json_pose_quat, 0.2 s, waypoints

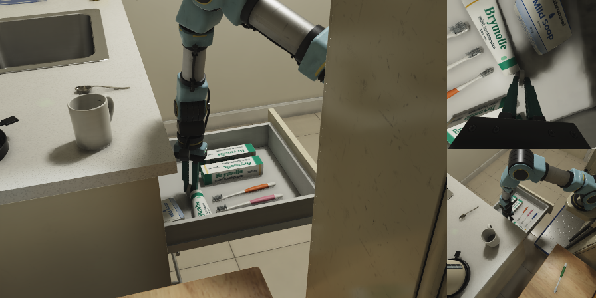R 464 -522 24, 7 2 -100, 88 -47 5, 13. Camera 634 550 837, -20 -82 -54, -96 26 -3
{"arm": {"position": [0.464, -0.522, 0.024], "rotation": [0.008, 0.857, 0.515, 0.037], "gripper": 0.013}}

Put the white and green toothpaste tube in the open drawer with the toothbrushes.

{"arm": {"position": [0.464, -0.522, 0.025], "rotation": [0.010, 0.855, 0.516, 0.037], "gripper": 0.014}}
